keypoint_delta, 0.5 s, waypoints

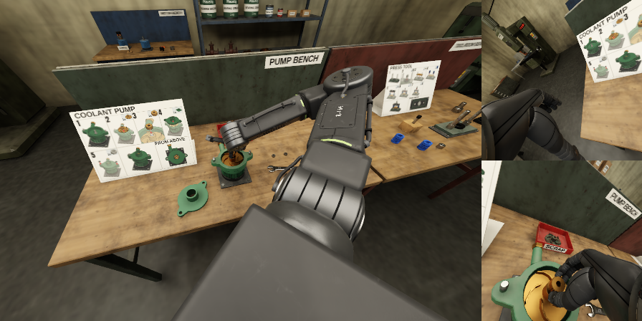R -32 461 461, -17 98 5, 27 0 96, 21, tips 14 21 105, 20 55 105, 5 54 105, -9 36 47, -18 35 43. L -476 291 121, 0 100 0, 83 0 -56, 81, tips 13 10 103, 18 -89 104, 3 -90 105, -11 -90 102, -24 -88 86. Base. Head -56 48. Camera 597, 0 74 67, 100 0 0

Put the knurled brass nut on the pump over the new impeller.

R491499511541503465487503496t500492500i500509500m500511500r500500502l500499502 L499500500501501499501501499 B500500500 E501500
